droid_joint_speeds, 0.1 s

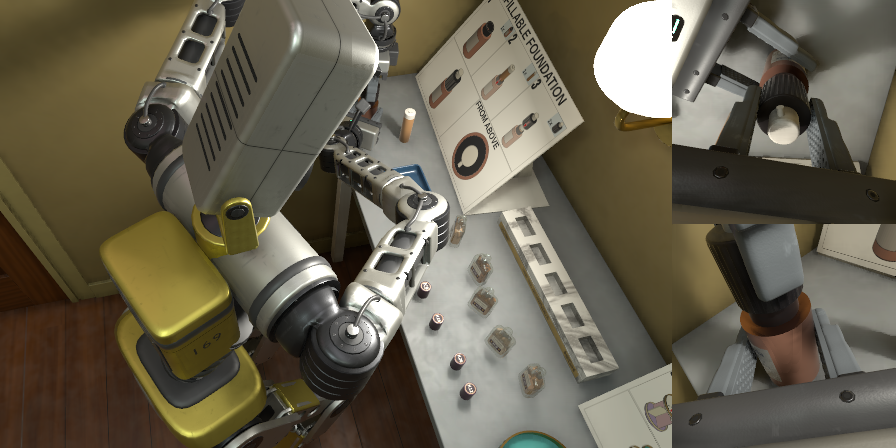R joints 76 -18 -112 65 -1 -56 -74, 532 245 38, 86 45 -26, 46 -89 0, 45. L joints 108 39 -111 78 -74 84 -4, 528 243 105, -1 0 -100, 63 78 0, 38. Torso joints 320. Base. Camera -140 -389 943, 38 40 -83, 78 -63 5

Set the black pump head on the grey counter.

[0.00, 0.00, 0.00, 0.00, 0.00, 0.00, 0.00, 0.69, 0.03, -0.02, 0.01, -0.03, 0.02, 0.06, 0.01, 1.00, 0.000, 0.000, 0.000, 0.00]
